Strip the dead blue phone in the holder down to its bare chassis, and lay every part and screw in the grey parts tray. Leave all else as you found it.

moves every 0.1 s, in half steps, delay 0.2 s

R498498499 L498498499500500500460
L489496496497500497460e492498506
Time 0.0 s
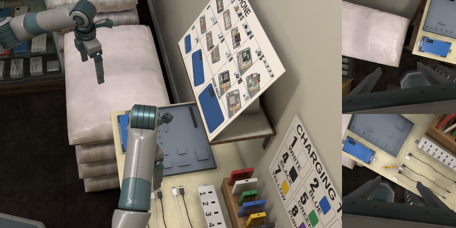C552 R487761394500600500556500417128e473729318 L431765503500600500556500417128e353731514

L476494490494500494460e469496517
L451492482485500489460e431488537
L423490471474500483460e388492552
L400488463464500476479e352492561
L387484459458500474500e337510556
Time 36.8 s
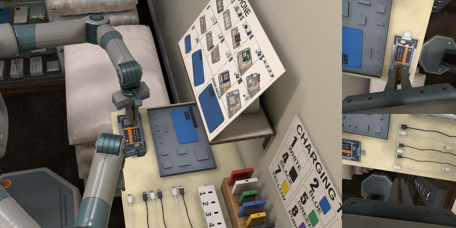C552 R466782385500600500523500403008e446724303 L471795467500600500421500439010e431744540

L499504504500344500500
L499504504500344500500
L499504504500346500500
L497504503500346500500
L497504503500346500500e498522493
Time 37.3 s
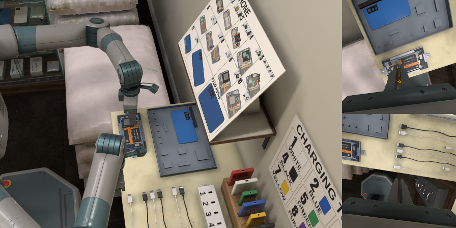C552 R466782385500600500523500403008e446724303 L471795467500600500512500401010e431747539

L497504501500344500500
L497504503500344500500
L497504503500344500500
L497504503500352500500
L497504501500392500500
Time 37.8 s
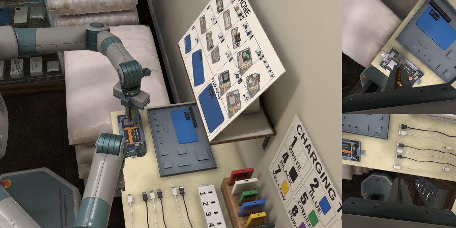C552 R466782385500600500523500403008e446724303 L471795468500600500592500460010e430752538

L497504501500436500500
hold
hold
hold
hold
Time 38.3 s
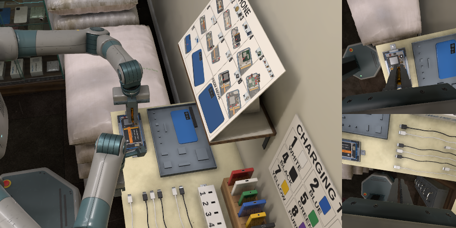C552 R466782385500600500523500403008e446724303 L471795468500600500599500516010e430756536

L497500501e501490504
L497496501501506498500e503472511
L499496502501546498500e507426525
L499496502500590500500e507402532
R497498501 L499496504500626500500
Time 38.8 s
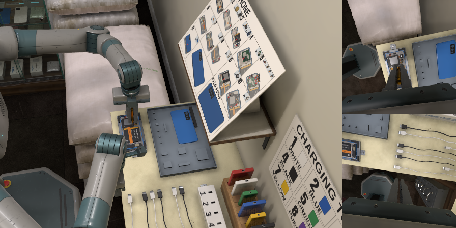C552 R466782385500600500523500403008e446724303 L471795468500600500599500515010e430754537

L497496503499642502500
L497498501497648501500e499472510
L498498499500650500500
L498498499500652500500
L498498499500652500500
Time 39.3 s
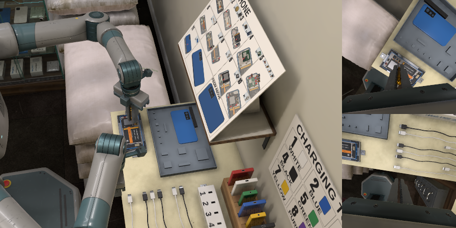C552 R466782385500600500523500403008e446724303 L471795468500600500576500435010e431741541

L498498499500652500500
L498498499500652500500
L498498499500652500500e502486501
L498498499500652500500
L497498501500652500500
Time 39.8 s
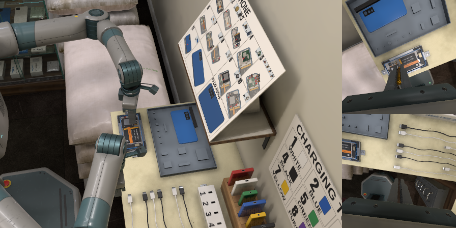C552 R466782385500600500523500403008e446724303 L471795467500600500484500401010e431738542

L497498501500652500500
L497498501501652498500
L497498501501652498500e499490502
L496498501501652498500
L496498501500654500500
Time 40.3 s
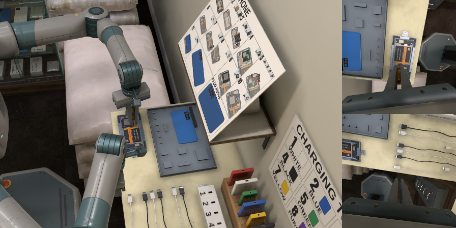C552 R466782385500600500523500403008e446724303 L471795467500600500407500463010e431736542

L496500501500654500500
L497498501500654500500
L497498501500652500500
L499498502500652500500e503486499
Re503498505 L499498502500652500500
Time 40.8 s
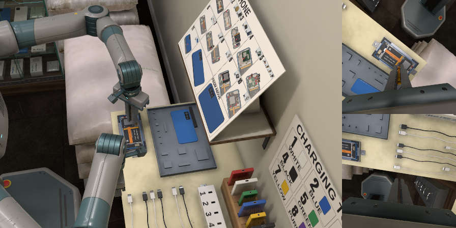C552 R466782385500600500523500403008e446724303 L471795467500600500421500561010e431734542

L499498502500652500500
L497498503500652500500
L497498503498652499500
L497498501498652499500
L499498502500646500500
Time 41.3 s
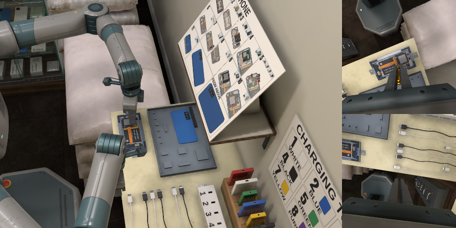C552 R466782385500600500523500403008e446723303 L471795467500600500512500599010e431732542

L499502502500608500500
L499504502500554500500
L497504501500480500500
L497504501500418500500e501504498
L497504501500376500500
